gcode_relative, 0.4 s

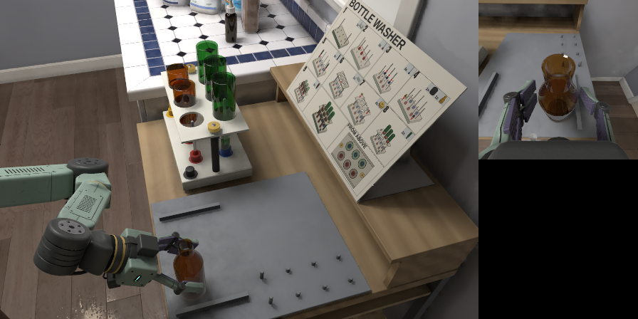R 716 -195 896, 79 -1 -62, -1 -100 0, 78. Base. Camera 689 -602 1582, 21 68 -70, 96 -28 1

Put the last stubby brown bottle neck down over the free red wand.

G91 G1 X1.6 Y0.9 Z-8.9 A-0.2 B-13.3 C0.4 S77.5
